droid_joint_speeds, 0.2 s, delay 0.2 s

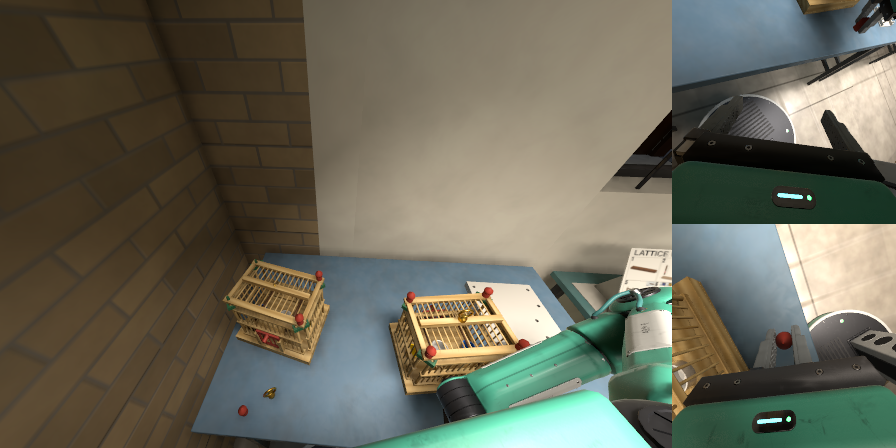R joints 51 63 -123 133 -146 84 25, 165 -354 63, -16 -36 -92, -91 40 0, 21. L joints -45 31 -43 131 4 -36 3, 113 15 88, 30 -66 -69, -70 -64 32, 110. Torso joints 771. Base. Head -10 40. Camera 134 -16 812, 75 -13 -64, -17 -98 0

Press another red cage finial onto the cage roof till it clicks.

[-0.01, -0.01, 0.00, 0.00, -0.01, 0.00, 0.01, 1.00, 0.00, 0.00, 0.00, 0.00, 0.00, 0.00, 0.00, 0.00, 0.000, 0.000, 0.000, 0.00, 0.00, 0.00]
